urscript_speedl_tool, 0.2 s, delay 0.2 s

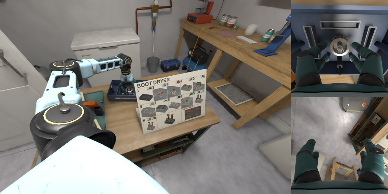R 414 290 -9, 0 100 0, -74 0 67, 112, tips 19 -66 131, 19 66 131, -19 66 131, -19 -66 131. L -125 540 573, 0 100 0, 100 0 -1, 57, tips 18 37 131, 19 -37 131, -19 -36 131, -19 36 131. Base. Head 42 48. Camera 603, 0 75 67, 100 0 0

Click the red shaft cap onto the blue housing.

speedl(in_tool([0.000, 0.000, 0.000, 0.00, 0.00, 0.00]), a=5) # right
rq_move(0) # right
set_thumb([0.000, 0.000, 0.000]) # right
set_index([0.000, 0.000, 0.000]) # right
set_middle([0.000, 0.000, 0.000]) # right
set_ring([0.000, 0.000, 0.000]) # right
speedl(in_tool([0.000, -0.004, -0.034, 0.00, 0.00, 0.00]), a=5) # left
rq_move(127) # left
set_thumb([0.000, 0.000, 0.000]) # left
set_index([0.000, 0.000, 0.000]) # left
set_middle([0.000, 0.000, 0.000]) # left
set_ring([0.000, 0.000, 0.000]) # left
set_base([0.000, 0.000, 0.00])
set_head([0.00, 0.00])
